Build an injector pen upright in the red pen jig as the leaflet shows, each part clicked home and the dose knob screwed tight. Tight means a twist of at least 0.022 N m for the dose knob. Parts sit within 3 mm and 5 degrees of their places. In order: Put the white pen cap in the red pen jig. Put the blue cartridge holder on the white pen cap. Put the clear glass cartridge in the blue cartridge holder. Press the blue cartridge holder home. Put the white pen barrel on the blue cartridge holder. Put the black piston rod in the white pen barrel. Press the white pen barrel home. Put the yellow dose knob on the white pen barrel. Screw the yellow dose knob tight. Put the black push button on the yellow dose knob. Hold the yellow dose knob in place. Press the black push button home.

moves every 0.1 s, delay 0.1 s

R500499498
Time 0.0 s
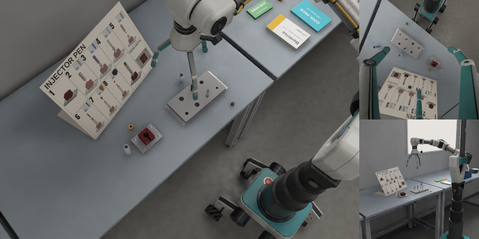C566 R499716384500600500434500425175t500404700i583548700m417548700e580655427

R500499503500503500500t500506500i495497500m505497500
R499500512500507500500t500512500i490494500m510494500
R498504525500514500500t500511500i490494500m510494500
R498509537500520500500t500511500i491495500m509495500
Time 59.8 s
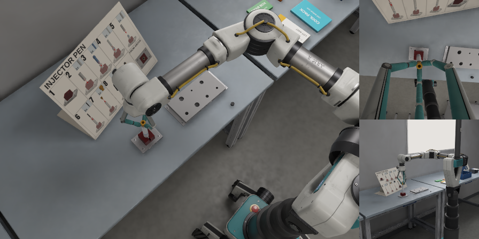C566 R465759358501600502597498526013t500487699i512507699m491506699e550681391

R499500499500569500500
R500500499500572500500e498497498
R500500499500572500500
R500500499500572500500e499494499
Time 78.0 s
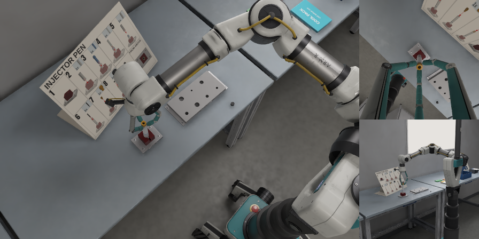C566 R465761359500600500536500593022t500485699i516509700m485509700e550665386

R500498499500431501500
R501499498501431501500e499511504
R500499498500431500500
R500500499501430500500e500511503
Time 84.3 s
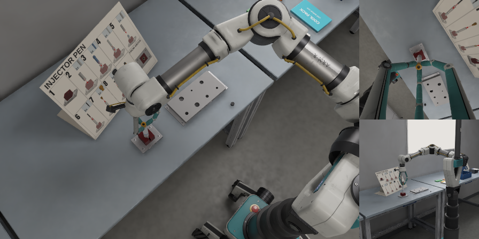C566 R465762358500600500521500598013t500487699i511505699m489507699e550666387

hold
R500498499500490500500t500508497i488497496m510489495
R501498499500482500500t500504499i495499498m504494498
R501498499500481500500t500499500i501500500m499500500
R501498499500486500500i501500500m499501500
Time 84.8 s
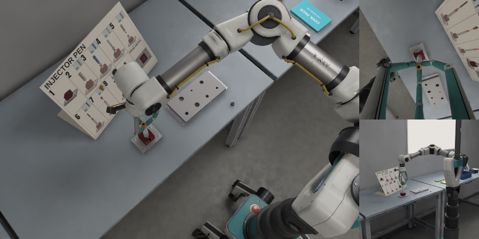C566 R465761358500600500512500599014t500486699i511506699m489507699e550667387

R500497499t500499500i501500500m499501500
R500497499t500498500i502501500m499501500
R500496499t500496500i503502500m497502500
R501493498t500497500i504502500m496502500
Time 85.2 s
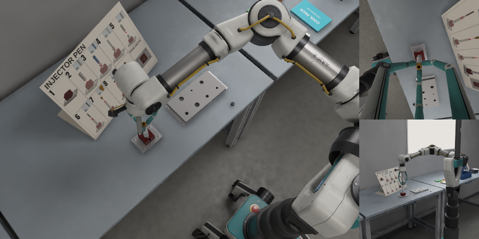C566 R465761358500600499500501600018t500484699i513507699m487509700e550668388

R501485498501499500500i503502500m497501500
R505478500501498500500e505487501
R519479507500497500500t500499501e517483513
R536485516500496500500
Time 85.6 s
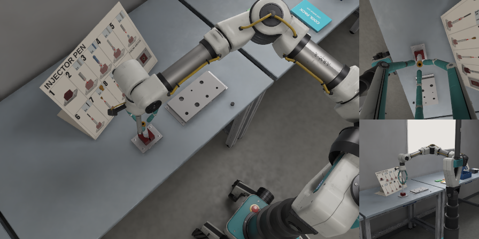C566 R465757358500600500499500600026t500481699i517509699m483510700e551666388

R553496524500496500500i500501500
R562504528500495500500
R566511529500495499500
R566514529500495499500e554500539
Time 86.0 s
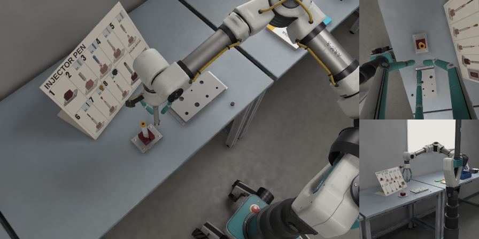C566 R480754365499600500494500600027t500480700i517510699m483510700e564660399

R565517529500495499500e555501535
R564519528500495499500e557503532
R564522528500495499500e558509530
R564524528500496499500e559512527
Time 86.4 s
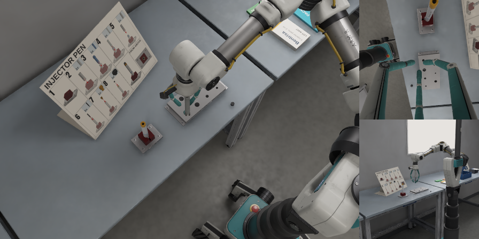C566 R503760376499600500488500599027t500480700i517510699m483510700e583660412

R563525528500496499500e562515525
R562527527500495499500e561517521
R561530526500495499500e562521518
R558533525500495500500e561522514
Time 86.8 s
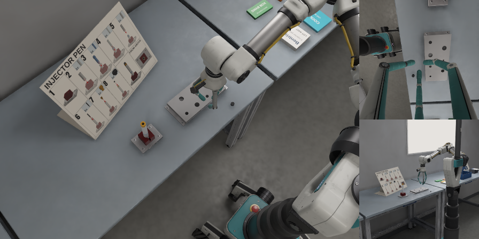C566 R525769386500600500483500599027t500480700i517510699m483510700e604665420

R552534522500495500500e556529511
R543534518500495500500e548534508
R530530512501496499500e534532506
R518525507e518523503
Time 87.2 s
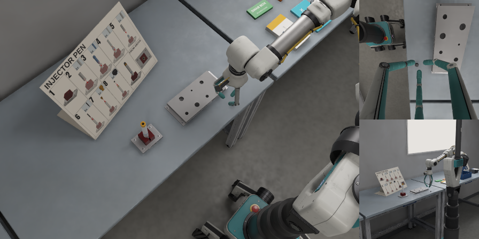C566 R543780394499600499477500597027t500480700i517510699m483510700e623674424

R508515502
hold
R500501499500500500500
hold
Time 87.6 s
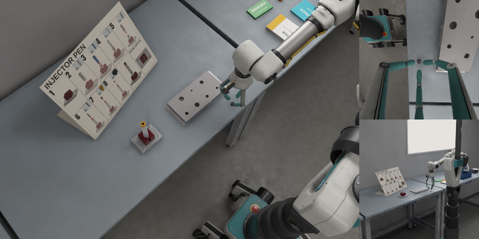C566 R548787396500600500475500597027t500480700i517510699m483510700e627680425

R500499499
R500500498
R500505498
R500510497
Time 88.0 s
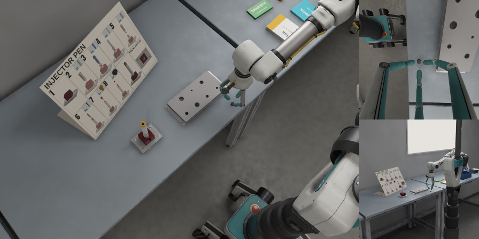C566 R548787396500600500475500597027t500480700i517510699m483510700e627680425

R500516498
R500517498e500514502
R500516498
R500512498
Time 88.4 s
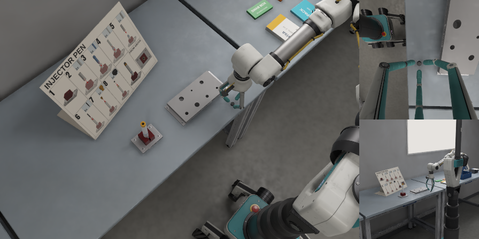C566 R548791396500600500475500597027t500480700i517510699m483510700e626682425

R500507499e504514500
hold
hold
hold
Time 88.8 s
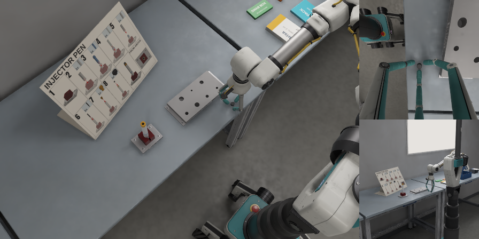C566 R548796395500600500475500597027t500480700i517510699m483510700e626687425

hold
Rt500504500i498499501m502498500
Rt500506500i496498500m504497500
Rt500506500i496497500m504497500
Rt500506500i495497500m505498500
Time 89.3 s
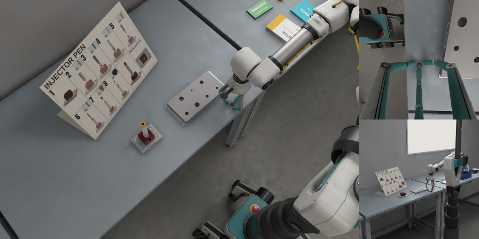C566 R548796396500600500475500597021t500484700i515509700m485508700e626687425

Rt500506500i496497500m505498500
Rt500506500i496497500m505497500
Rt500503498i496497498m504497498
Rt500507497i490494496m509494496
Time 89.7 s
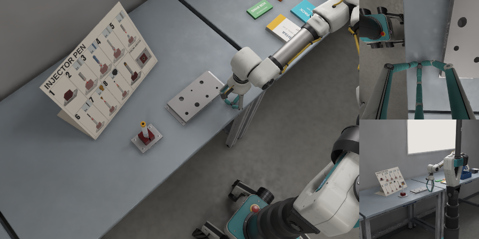C566 R548796395500600500475500597012t500490700i512507700m489507700e626687425

Rt500511495i485492493m514491493
hold
R500497498
R500489498
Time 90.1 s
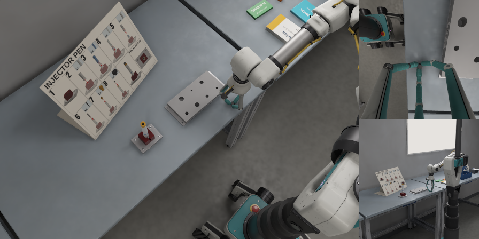C566 R548796396500600500475500597010t500491699i511506699m490506699e626687425

R499479498
R492466495
R483457491
R467453483e472475498
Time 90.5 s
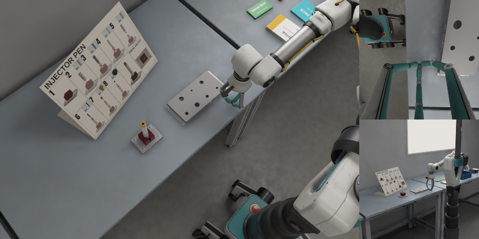C566 R547790395500600500475500597010t500491699i511506699m490506699e627685425

R454453477e457472496
R443456472e443472492
R438460470
R437464469
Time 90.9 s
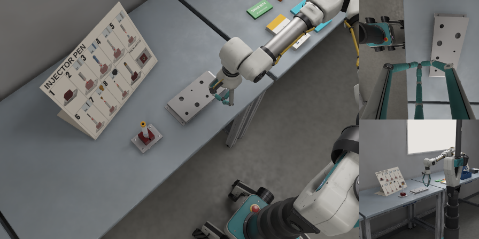C566 R534775389500600500475500597009t500491699i511506699m490506699e614676424

R436467468
R435470468m514493494e439486477
R434472468e440487473
R434474468e442490470
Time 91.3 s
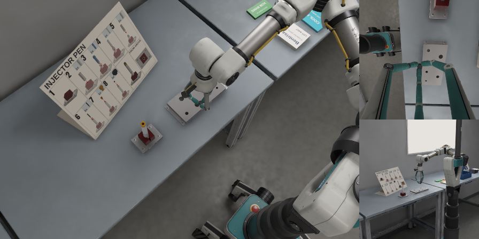C566 R512764379501600500475500597009t500491699i511506699m490506699e591670418

R433476467e442494466
R432479467e443497462
R433482467e443501458
R437487469e448504457
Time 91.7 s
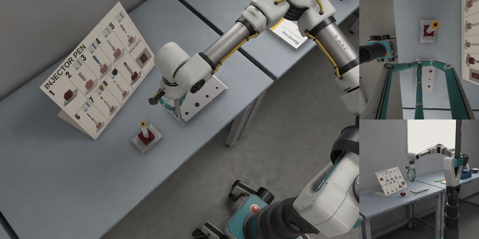C566 R491756370501600500475500597009t500491699i511506699m490506699e570667406

R445493472e455506459
R459502479
R474508486
R488508493t500509497i485493494
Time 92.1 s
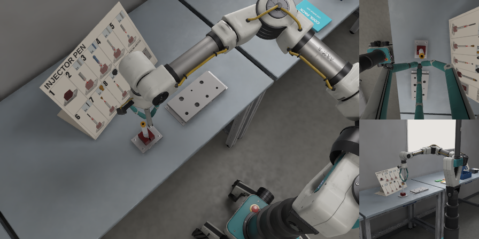C566 R468753360501600500475501597009t500491699i511506699m490506699e553668392

hold
R499501499
hold
hold
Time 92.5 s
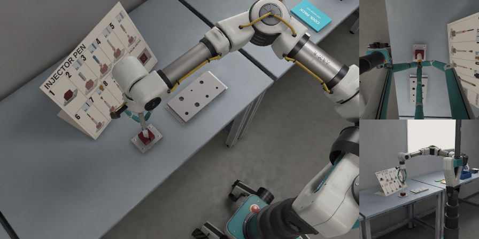C566 R465755359500600500475500597010t500491699i511507699m490506699e551670390

R500499498
hold
R500500497
R500502496501499501500
R500504496
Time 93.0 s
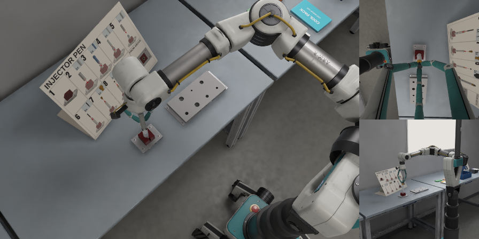C566 R465755359500600500475500597010t500491699i511507699m490506699e551670390

R500505496
R500505498
R500505498
R500505499
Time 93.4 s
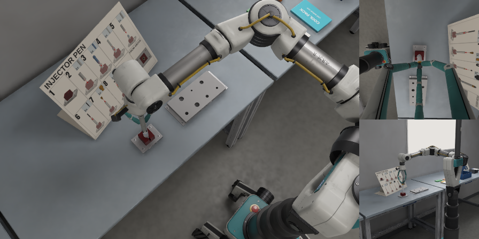C566 R465757358499600501474499597010t500491699i511507699m490506699e551671390

hold
R500502498
hold
hold
R500499499t500504499i492497498m507496498
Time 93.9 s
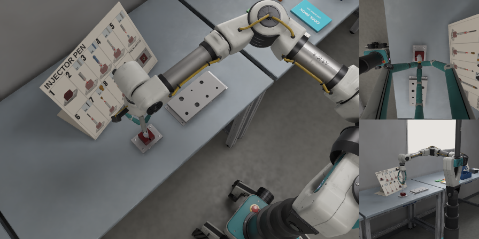C566 R465758358499600501474499597010t500491699i511506699m490506699e551672390

R500498499t500501500i500500501m500500501
Rt500499500i501500500m499501500
R500498499t500498499i501500499m499501499
R501498499i501501499m499501499
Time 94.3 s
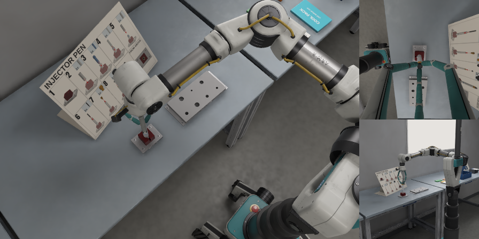C566 R465758358499600501474499597012t500490699i512507700m489507700e551671390

R501497498t500498500i502501500m498501500
R501495498
R500494498t500497500i501500500m500500501
R500492499t500497500
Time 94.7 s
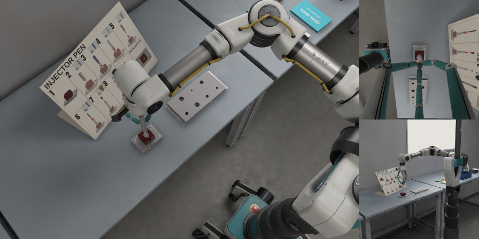C566 R465758358499600501474499597016t500488699i514508699m487508699e551671390

R500491500500500499500t500498501m500499500
R500492500
R500495499
hold
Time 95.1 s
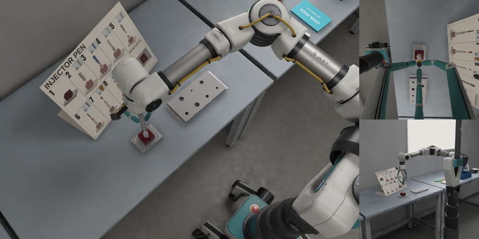C566 R465755358500600500474500597019t500484700i514508699m487508699e551670390

hold
hold
Rt500506500i496498500m504498500
hold
Rt500506500i496498500m504498500
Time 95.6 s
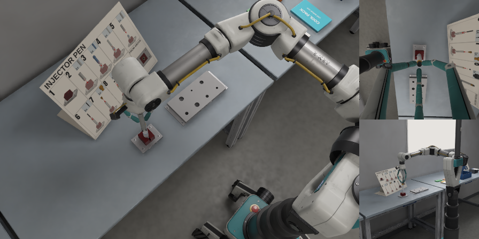C566 R465755358500600500474500597013t500488700i512507699m489506699e551670390

Rt500506500i496498500m504498500
Rt500506500i496498500m504498500
Rt500505500i496498500m504498500
R500500499i496498500m504497500
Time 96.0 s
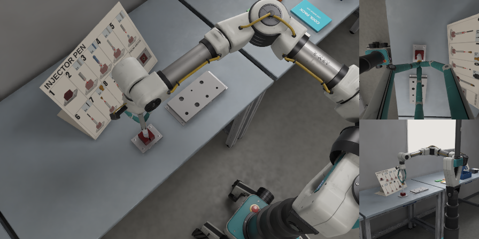C566 R465755358500600500474500597001t500496700i507505700m494504700e551670390

R501503499i496497500m504497500
R501505500t500503499i498498499m502498499
R501506500t500507497i494496497m507496497
R501508500t500511496i490494495m510494495
R501510500
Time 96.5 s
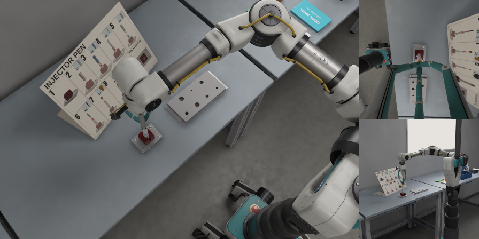C566 R465755359500600501474499597000t500496700i506504700m494504700e551670390

R501511500
R501512499
hold
R499500498
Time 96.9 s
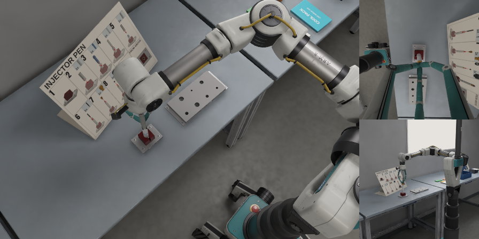C566 R465756359499600501474499597000t500497700i506506699m496504699e551671390

Rm509493497
hold
Ri491493497
hold
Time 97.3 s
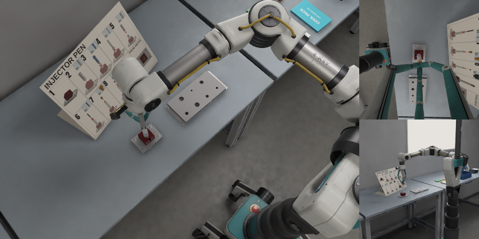C566 R465756359500600500474500597000t500497700i505505699m495505699e550671390

hold
hold
R502492498t500507497i493495497m507494497
R502482498t500493499i504501499m496501499
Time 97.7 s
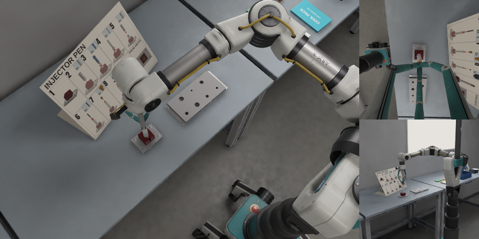C566 R465756359500600500474500597000t500497700i505504699m495504699e551671390

R501468498t500476500i519510500m481510500
R501459498t500469500i525514500m474514500
R501458498
R501466499i509505500e504484497
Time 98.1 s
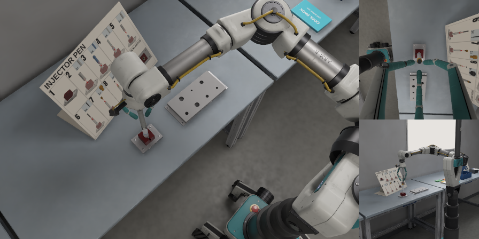C566 R465748359500600500474500597040t500473700i522513699m478513699e552667390

R501479499t500498500e502488497
hold
hold
R500498498
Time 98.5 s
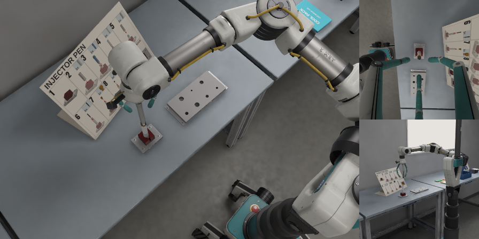C566 R465739359500600500474500597059t500464699i531518699m469518699e552662389

hold
hold
hold
hold
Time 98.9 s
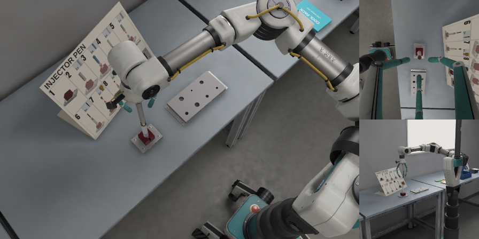C566 R465739359500600500474500597059t500464699i531518699m469518699e552662389

hold
hold
hold
hold
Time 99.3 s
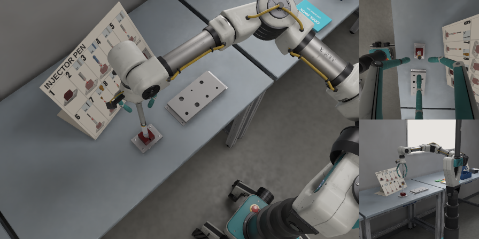C566 R465739359500600500474500597059t500464699i531518699m469518699e552662389

hold
hold
hold
hold
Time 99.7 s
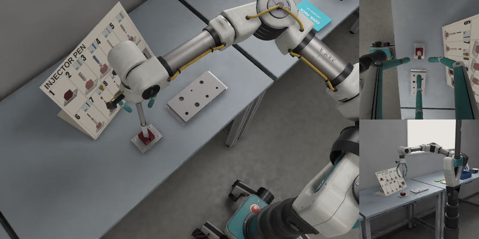C566 R465739359500600500474500597059t500464699i531518699m469518699e552662389

done
